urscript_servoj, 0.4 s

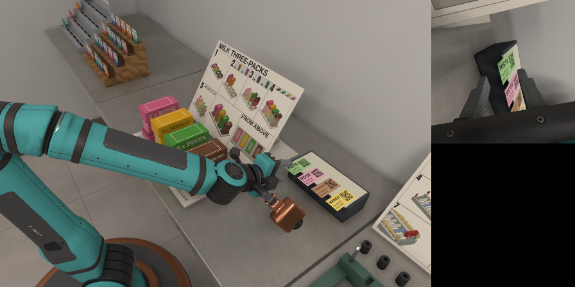R joints 27 -21 138 95 28 -17, 570 -148 84, 93 4 -37, 37 1 93, 42. Base. Camera 80 -555 694, 42 64 -64, 84 -54 0
servoj([0.4786, -0.3655, 2.4078, 1.6517, 0.4813, -0.2989])
rq_move(157)
set_base([0.000, 0.000, 0.0000])

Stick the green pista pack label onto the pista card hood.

servoj([0.4657, -0.3659, 2.4285, 1.7673, 0.4665, -0.4005])
set_base([0.000, 0.000, 0.0001])
